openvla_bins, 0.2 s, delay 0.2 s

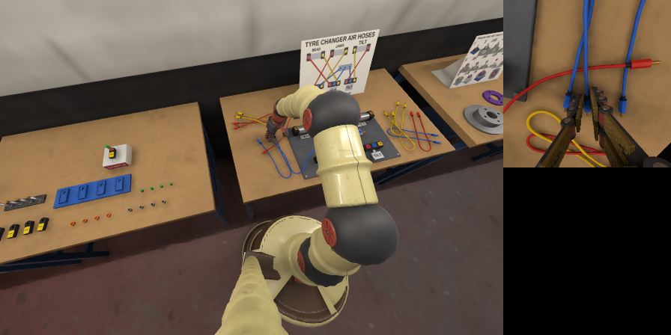R 112 -184 1009, -10 29 95, -82 52 -25, 12. Base. Camera 863, 0 -42 -91

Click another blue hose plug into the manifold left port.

128 125 121 128 128 128 0 128 128 128
